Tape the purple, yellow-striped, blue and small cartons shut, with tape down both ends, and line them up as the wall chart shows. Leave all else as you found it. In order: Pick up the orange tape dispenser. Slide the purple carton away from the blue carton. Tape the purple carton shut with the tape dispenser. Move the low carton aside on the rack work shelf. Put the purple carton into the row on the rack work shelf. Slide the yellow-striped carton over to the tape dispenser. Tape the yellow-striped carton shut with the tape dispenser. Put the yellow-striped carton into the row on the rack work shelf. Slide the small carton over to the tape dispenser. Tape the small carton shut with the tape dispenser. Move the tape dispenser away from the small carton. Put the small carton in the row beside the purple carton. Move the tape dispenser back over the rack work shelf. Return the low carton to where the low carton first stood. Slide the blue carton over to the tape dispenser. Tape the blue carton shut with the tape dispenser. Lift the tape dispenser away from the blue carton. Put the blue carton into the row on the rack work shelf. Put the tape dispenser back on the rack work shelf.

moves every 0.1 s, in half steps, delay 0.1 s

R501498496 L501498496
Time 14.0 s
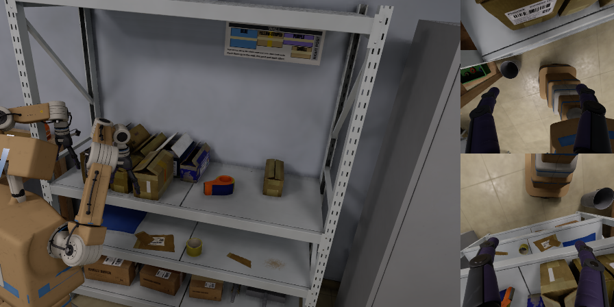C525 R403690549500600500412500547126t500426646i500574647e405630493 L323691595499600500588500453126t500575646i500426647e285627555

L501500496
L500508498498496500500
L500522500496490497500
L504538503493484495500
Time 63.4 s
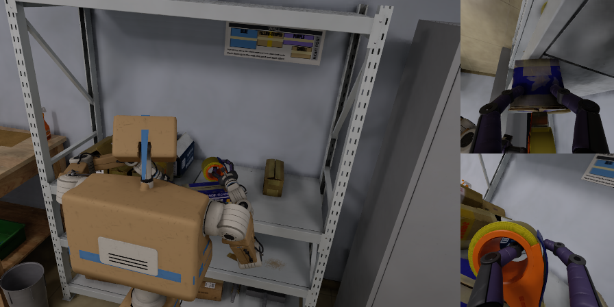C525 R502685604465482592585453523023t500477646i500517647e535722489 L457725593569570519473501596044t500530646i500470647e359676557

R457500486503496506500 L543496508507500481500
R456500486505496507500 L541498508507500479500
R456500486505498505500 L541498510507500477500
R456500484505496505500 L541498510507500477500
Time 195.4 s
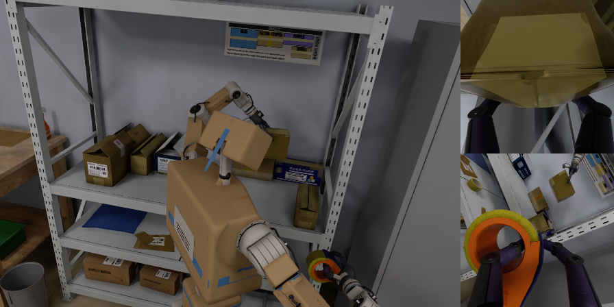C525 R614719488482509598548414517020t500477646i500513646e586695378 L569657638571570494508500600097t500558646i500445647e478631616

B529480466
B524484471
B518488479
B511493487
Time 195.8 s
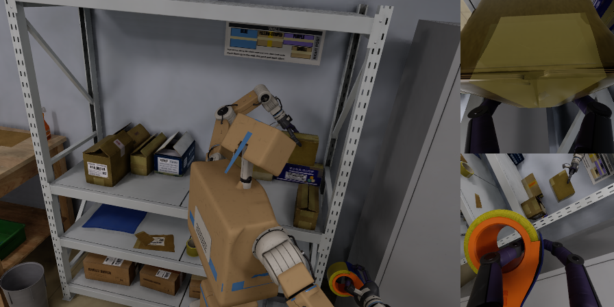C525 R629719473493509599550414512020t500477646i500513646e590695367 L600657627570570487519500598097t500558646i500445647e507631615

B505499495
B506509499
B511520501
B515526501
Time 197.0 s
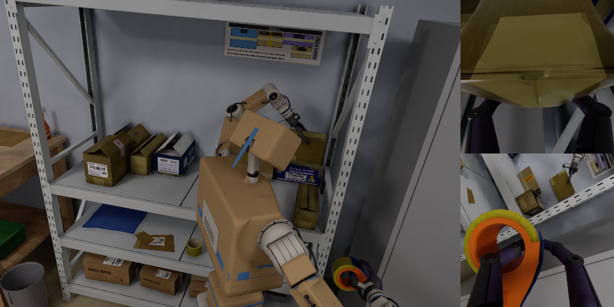C525 R635719481495509599550414511020t500477646i500513646e593695377 L609657636570570485521500598097t500558646i500445647e516631626

hold
hold
hold
L510552514500500502500
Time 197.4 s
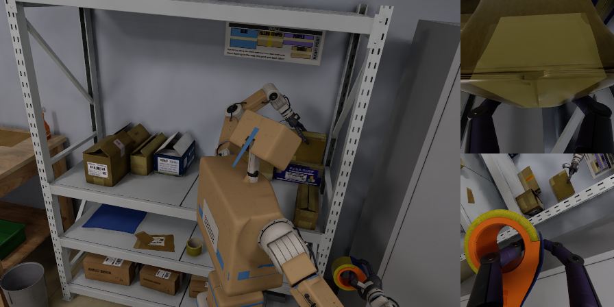C525 R635718482495509599550414511020t500477646i500513646e593695377 L609657636570570485521500598097t500558646i500445647e516631626

L523604525
L534626533
L536620531e516546512
L537618527500498498500
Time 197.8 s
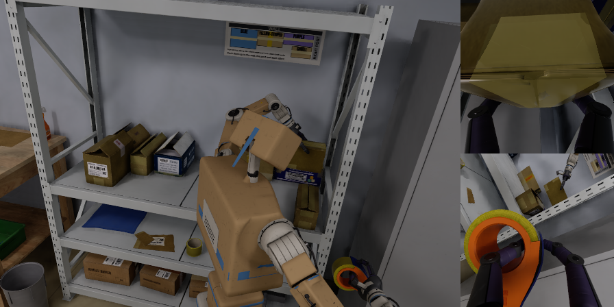C525 R635719482495509599550414511020t500477646i500513646e593695377 L614675641569571485521500598097t500558646i500445647e518639629

L535616525
L537618527
L535612527
L520584517
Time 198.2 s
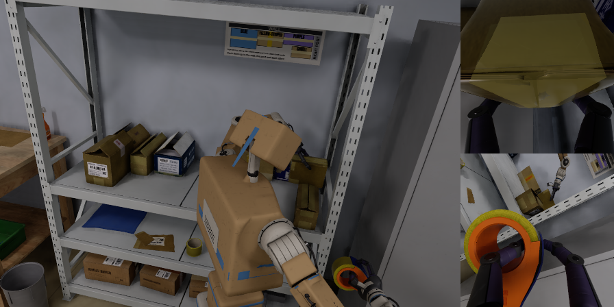C525 R635718482495509599550414511020t500477646i500513646e593695377 L622700647569571485521501598097t500558646i500445647e524648630

L503550505
L496532499
L496528497
L498516498
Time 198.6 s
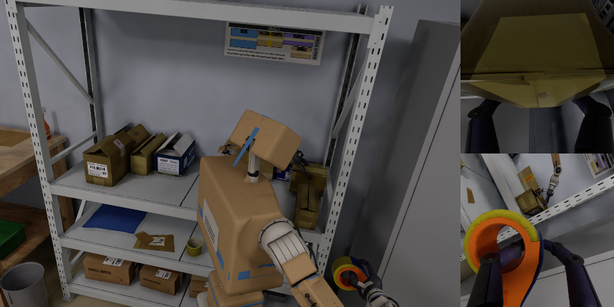C525 R635718482495509599550414511020t500477646i500513646e593695376 L625714649569571485521500598097t500558646i500445647e528654630

hold
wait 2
Lt500492501i500512501
Lt500499500i500500501
Lt500502500i500498500
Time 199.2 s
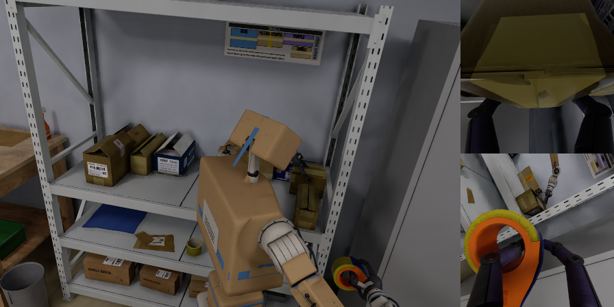C525 R635718482495509599550414511020t500477646i500513646e593695377 L625717649569571485521500598097t500558646i500444647e528656630

Lt500504500i500497500
Lt500508500i500493500
Lt500508500i500492500
Lt500504500i500494500
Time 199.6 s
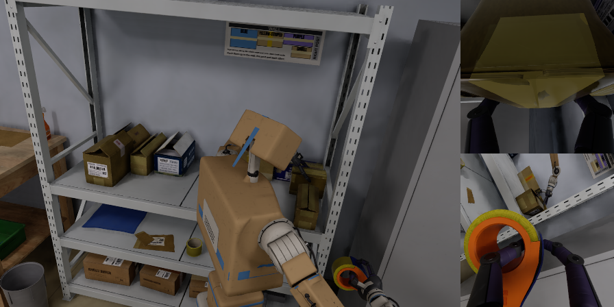C525 R635718482495509599550414511020t500477646i500513646e593695377 L625717649569571485521500598110t500565646i500438647e528656630

Li500498500
Lt500498500
Lt500499500i500501500
L497490495513500496500
L497476492536500491500
L496466487554500487500
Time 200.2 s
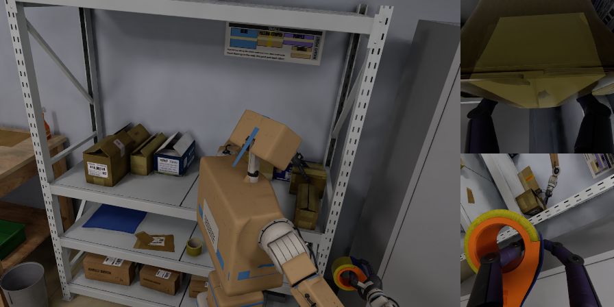C525 R635719482495509599550414511020t500477646i500513646e593695377 L625716649570570488521497598115t500566646i500434647e527656631

L494470485560500488500
L492480485560500488500e471498504
L492490487556500488500e479504503
L494498501546500488500e490510503
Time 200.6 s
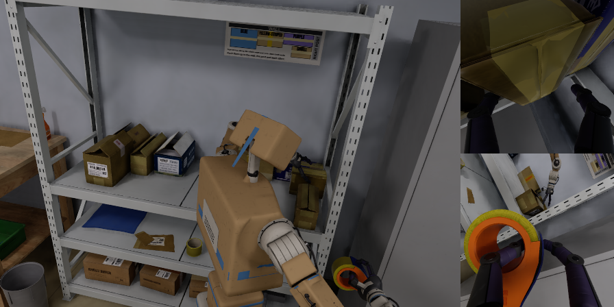C525 R635718482495509599550414511020t500477646i500513646e593695377 L624711647576564516519455587115t500566646i500435647e517655632

L498506526531498492500
Rt500530485 L504506541519500495500
L507502539
L504498529
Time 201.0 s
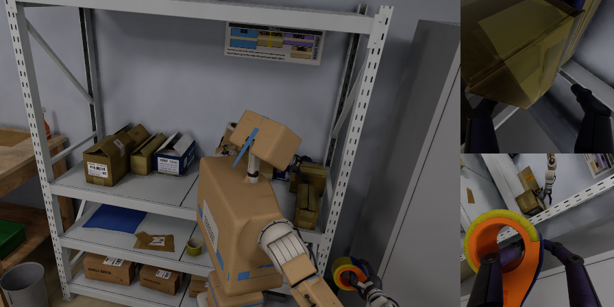C525 R635718482495509599550414511020t500477646i500513646e593695377 L625712652579553531516434573115t500566646i500434647e516657633

L500496512
L495480489
L491452464498498500500
L490422456494498501500i500501500
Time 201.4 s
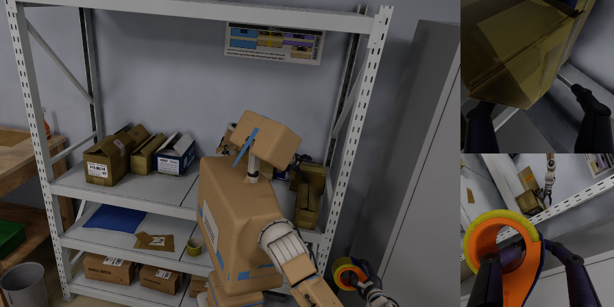C525 R635718482495509599550414511019t500478645i500514646e593695376 L625711655579553531516433573116t500566646i500434647e516657633

L492402471490500503500
L496414485490500503500
L497452494
L498486498498500502500
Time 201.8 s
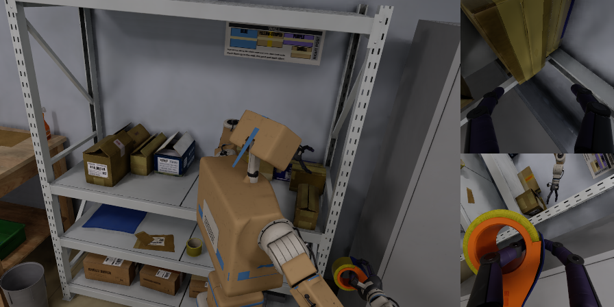C525 R635718482495509599550414510019t500478645i500514647e593695377 L624694648579555528516438577115t500566646i500435647e514651632

Rt500528487i500464479
hold
hold
hold
L498494500
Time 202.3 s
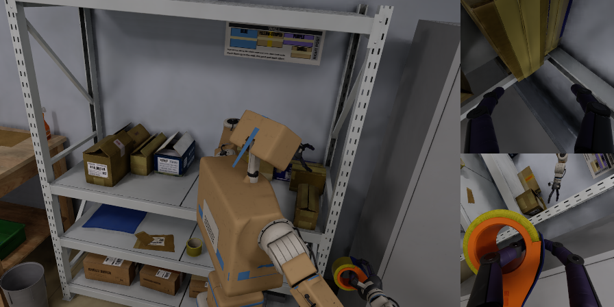C525 R635718482495509599550414511019t500478645i500514646e593695377 L624693648578556528516439577115t500566646i500435647e514651632

hold
L498496498
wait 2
B500499500
B496493500
